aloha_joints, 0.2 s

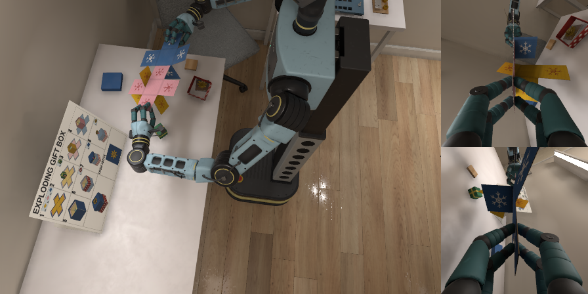R joints 4 49 -22 92 137 -44 -78, 508 -183 1027, 48 87 -15, 36 -4 93, 0, tips 19 -4 130, 19 6 131, -19 5 131, -19 -5 130. L joints 29 27 -23 61 118 -76 -76, 548 129 1029, 15 -98 -13, -35 7 -93, 0, tips 19 3 129, 19 -7 131, -19 -5 130, -19 5 130. Torso joints 833. Base. Camera 220 677 2118, 3 -37 -93, -99 -13 2
[0.513, 0.478, -0.397, 1.062, 2.064, -1.335, -1.324, 0.00, 0.019, 0.003, 0.129, 0.019, -0.007, 0.131, -0.019, -0.005, 0.130, -0.019, 0.005, 0.130, 0.077, 0.856, -0.387, 1.607, 2.390, -0.771, -1.355, 0.00, 0.019, -0.004, 0.130, 0.019, 0.006, 0.131, -0.019, 0.005, 0.131, -0.019, -0.005, 0.130, 0.833, 0.000, 0.000, 0.000]

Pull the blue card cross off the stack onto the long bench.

[0.515, 0.489, -0.390, 1.052, 2.068, -1.346, -1.327, 0.00, 0.018, -0.018, 0.115, 0.019, 0.028, 0.104, -0.019, 0.028, 0.104, -0.019, -0.028, 0.104, 0.066, 0.868, -0.368, 1.596, 2.404, -0.793, -1.364, 0.00, 0.018, 0.023, 0.111, 0.019, -0.032, 0.098, -0.019, -0.035, 0.096, -0.019, 0.035, 0.097, 0.833, 0.000, 0.000, 0.000]
